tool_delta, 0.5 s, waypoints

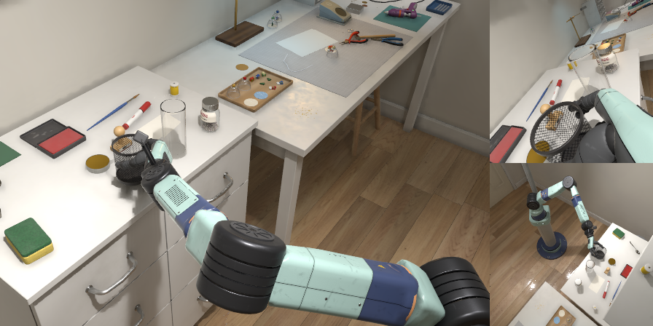R -229 773 940, -76 46 46, 51 0 86, 76, tips 15 4 125, 23 97 127, 7 92 125, -10 43 56, -22 41 51. Camera 1662, 3 64 77, 100 -5 0

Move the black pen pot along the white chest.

R482502508500500500485t500512500i500499500m500490499r500500500l500500500
